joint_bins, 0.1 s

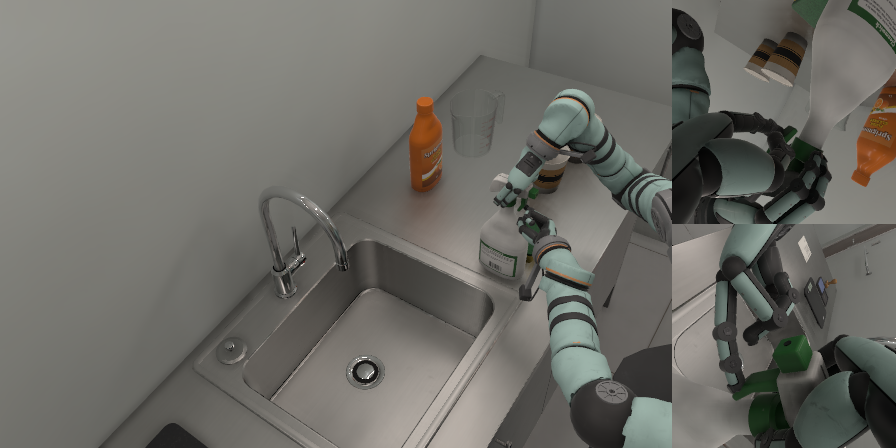R joints -15 48 63 136 -140 129 99, 242 -465 221, 21 -27 -94, 79 61 0, 25, tips 8 17 104, 14 56 105, 3 54 106. L joints 98 -11 -86 79 -21 -22 16, 254 -412 239, 54 -83 11, 78 55 31, 0, tips 28 -66 79, 25 -96 100, 5 -33 54. Torso joints 330. Camera 608 415 1156, -1 -69 -72, -98 14 -12

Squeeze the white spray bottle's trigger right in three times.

128 128 128 128 128 128 128 30 128 128 128 128 128 128 128 128 128 128 128 128 128 128 128 128 0 128 128 128 128 130 129 128 128 128 128
